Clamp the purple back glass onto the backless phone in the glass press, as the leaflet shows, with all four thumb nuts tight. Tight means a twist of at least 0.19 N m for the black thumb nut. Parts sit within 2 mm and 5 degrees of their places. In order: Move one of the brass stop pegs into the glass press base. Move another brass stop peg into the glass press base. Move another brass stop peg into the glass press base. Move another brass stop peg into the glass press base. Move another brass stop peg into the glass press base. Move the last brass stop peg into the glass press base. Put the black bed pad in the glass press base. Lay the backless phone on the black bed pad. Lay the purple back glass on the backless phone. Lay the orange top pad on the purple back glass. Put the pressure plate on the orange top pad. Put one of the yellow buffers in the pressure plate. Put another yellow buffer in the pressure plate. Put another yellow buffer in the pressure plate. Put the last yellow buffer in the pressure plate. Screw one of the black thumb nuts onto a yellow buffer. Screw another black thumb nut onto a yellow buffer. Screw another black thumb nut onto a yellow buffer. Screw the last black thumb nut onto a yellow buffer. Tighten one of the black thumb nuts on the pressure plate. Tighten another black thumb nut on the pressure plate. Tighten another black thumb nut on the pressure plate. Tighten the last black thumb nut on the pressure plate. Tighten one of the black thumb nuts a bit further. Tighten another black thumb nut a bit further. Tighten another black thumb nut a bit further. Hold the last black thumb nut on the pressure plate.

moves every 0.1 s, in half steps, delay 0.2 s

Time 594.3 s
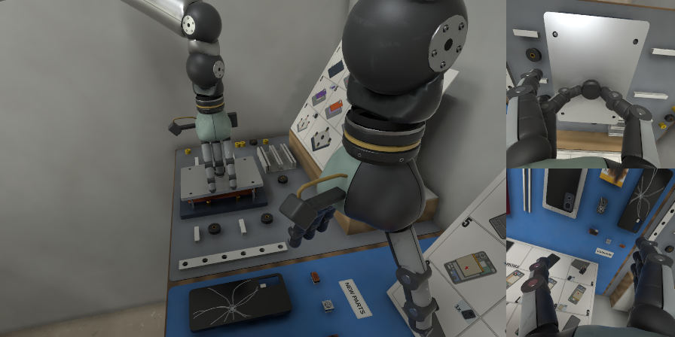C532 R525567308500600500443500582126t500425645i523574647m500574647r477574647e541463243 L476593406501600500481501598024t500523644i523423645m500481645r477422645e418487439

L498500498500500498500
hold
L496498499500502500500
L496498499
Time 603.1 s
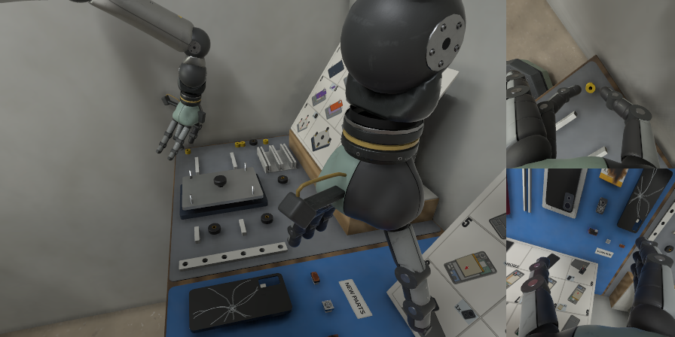C532 R525567308500600500443500582126t500425645i523574647m500574647r477574647e541463243 L442606467474596514549501587027t500523644i523402633m500478647r477399631e405492442

Li500496496
L501500496
L501508494502502498500
L501514494
L499516496i500496496
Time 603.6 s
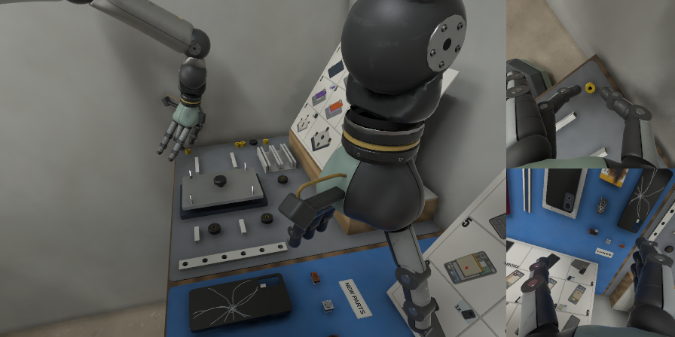C532 R525567308500600500443500582126t500425645i523574647m500574647r477574647e541463243 L443606467474596514549500587027t500523644i523402633m500478647r477400631e405492442

L500516498t500498500i500495495m500502500r500498498
L498512498i500496496m500505499
L498506498t500500501i500495495m500501500
Lt500498500m500503500
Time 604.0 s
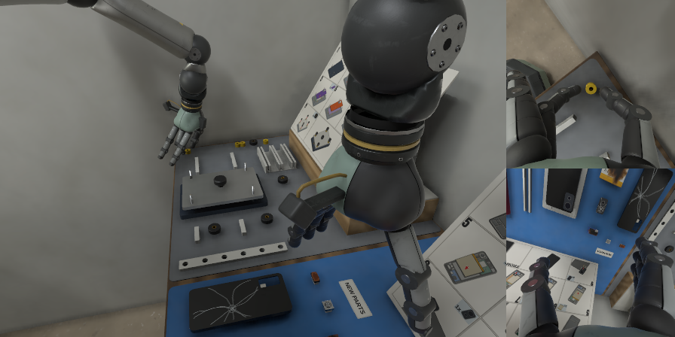C532 R525567308500600500443500582126t500425645i523574647m500574647r477574647e541463243 L443609466475596515550499587027t500523644i523403634m500478647r477400631e406494441

Lt500496500m500504500
hold
Lt500496500m500505500
Lt500496500m500505500
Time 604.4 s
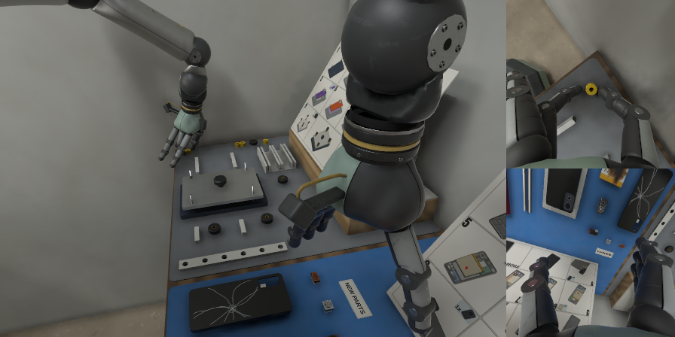C532 R525567308500600500443500582126t500425645i523574647m500574647r477574647e541463243 L443610466475596515550499587023t500522645i523402633m500481647r477400632e406494441

Lt500496500m500505500
L498496500t500496500m500506500
L500492500t500496500
L498490500t500501500m500501499
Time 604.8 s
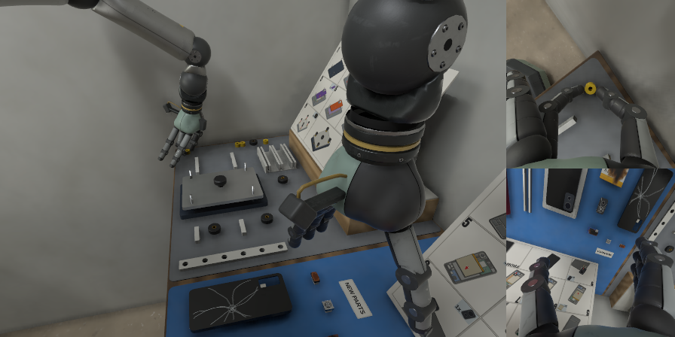C532 R525567308500600500443500582126t500425645i523574647m500574647r477574647e542463243 L443610466475596515550499587015t500517645i523402633m500483647r477400632e406494441

L498488498t500497498i500496496m500506497r500498498
L498484498t500494497i500499499m500511495r500501500
L503478488500502500500t500490496i500502502m500515494r500504503
L517468471500508500500i500505504r500506505
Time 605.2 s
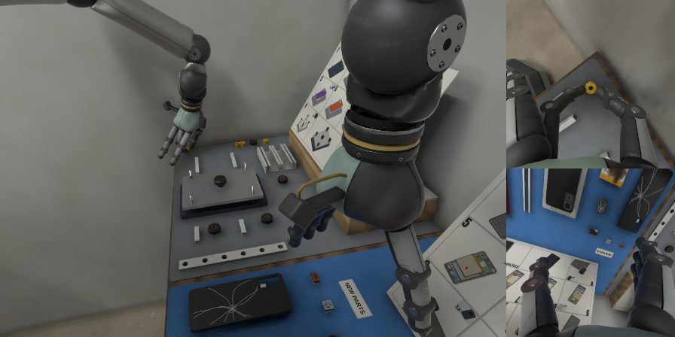C532 R525567308500600500443500582126t500425645i523574647m500574647r477574647e541463243 L443608466475596515550499587012t500516645i523402633m500486646r477401632e405494442

L536460449500514500500i500505504r500505504
L556452424500522500500t500491497i500505504r500503502
L568446406500528502500i500504503r500502502
L571446401500528502500t500490496i500503502m500514494r500502501
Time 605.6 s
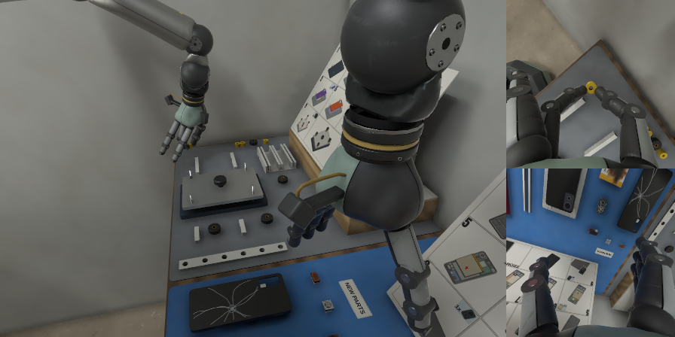C532 R525567308500600500443500582126t500425645i523574647m500574647r477574647e541463243 L448602458477596517557499582010t500515644i523407637m500488646r477408638e405490442

L572458399500530500500r500502501e574466480
L572480399500530500500e593470469
L573492393500532500500e596486464
L572496389500532500500i500501501e600488455
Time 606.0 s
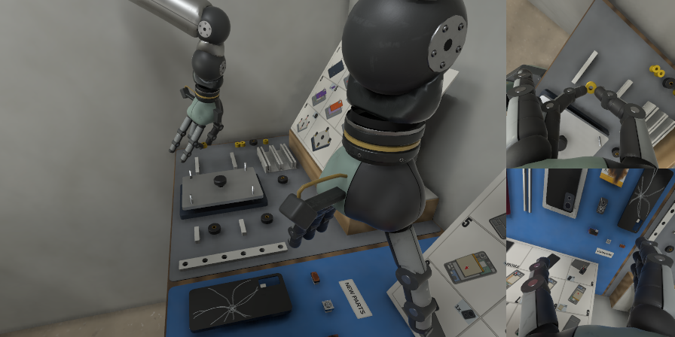C532 R525567308500600500443500582126t500425645i523574647m500574647r477574647e541463243 L464592437481596522574499568009t500515644i523411640m500487646r477414642e417484439

L571496391500532500500e603482443
L572496395500532500500e598488438
L574498396498532500500e590502434
L577496394498532500500
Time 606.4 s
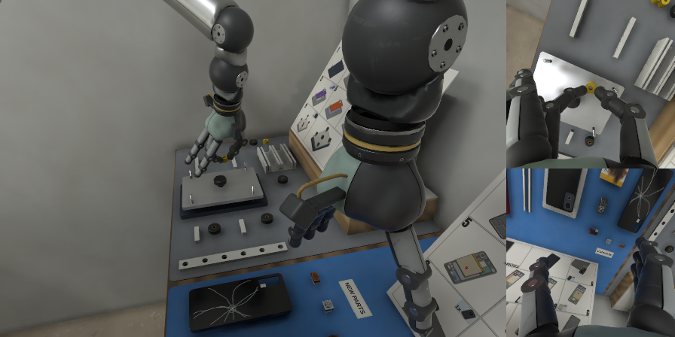C532 R526567308500600500443500582126t500425645i523574647m500574647r477574647e541463243 L481591414486595527588499548009t500515644i523412641m500487646r477416643e439480429

L565502408498528500500
L539510443498518498500
L513514476
L499508496500502500500
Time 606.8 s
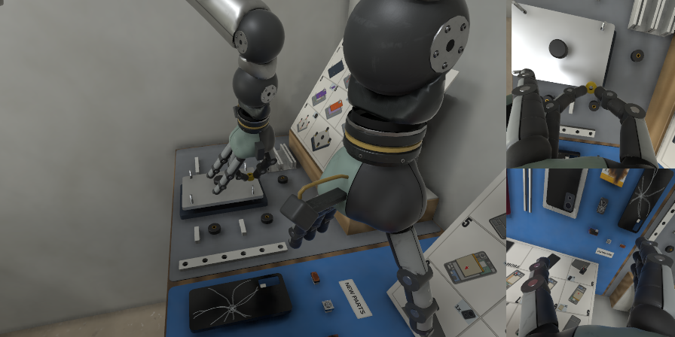C532 R526567308500600500443500582126t500425645i523574647m500574647r477574647e541463243 L496592393492596528596500528009t500515644i523413641m500487646r477416643e457481414

hold
L498498502
hold
hold
